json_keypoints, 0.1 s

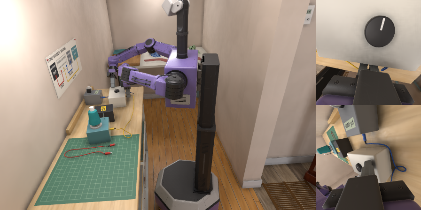R 598 -217 102, -14 70 -70, 15 -69 -71, 0. L 465 -175 46, -1 0 -100, 31 -95 0, 10. Base. Camera -46 1185 770, 18 -85 -50, -98 -18 -5
{"right": {"points": [614.7, -300.2, 186.3, 596.4, -209.7, 109.1, 599.4, -223.4, 94.8]}, "left": {"points": [466.0, -174.7, 166.1, 469.5, -189.8, 46.2, 460.1, -160.8, 46.1]}, "base": [0.0, 0.0, 0.000]}

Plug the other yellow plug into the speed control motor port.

{"right": {"points": [615.6, -299.6, 179.8, 596.6, -209.6, 102.0, 599.5, -223.8, 87.6]}, "left": {"points": [474.9, -172.9, 165.0, 478.0, -182.7, 45.0, 471.6, -163.3, 45.0]}, "base": [0.1, 0.0, 0.000]}
